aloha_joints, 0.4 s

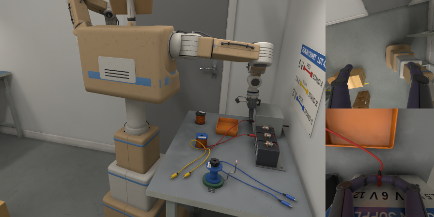R joints 77 67 -103 83 -64 -4 98, 339 -517 38, 1 -4 -100, 99 15 0, 4, tips 0 -11 129, 0 10 130. L joints -21 145 21 114 -55 39 -122, 342 379 322, 0 0 -100, 0 -100 0, 126, tips 0 75 146, 0 -74 147. Torso joints 605. Base. Camera -893 -613 604, 82 42 -39, 45 -89 -1
[-0.374, 2.522, 0.368, 1.988, -0.959, 0.681, -2.130, 1.00, 0.000, 0.075, 0.146, 0.000, -0.074, 0.147, 1.347, 1.164, -1.801, 1.441, -1.123, -0.075, 1.702, 0.03, 0.000, -0.011, 0.129, 0.000, 0.010, 0.130, 0.605, 0.000, 0.000, 0.000]

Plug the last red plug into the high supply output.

[-0.373, 2.521, 0.367, 1.989, -0.959, 0.680, -2.131, 1.00, 0.000, 0.075, 0.146, 0.000, -0.074, 0.147, 1.344, 1.168, -1.794, 1.469, -1.129, -0.095, 1.728, 0.05, 0.000, -0.013, 0.129, 0.000, 0.012, 0.130, 0.605, 0.000, 0.000, 0.000]
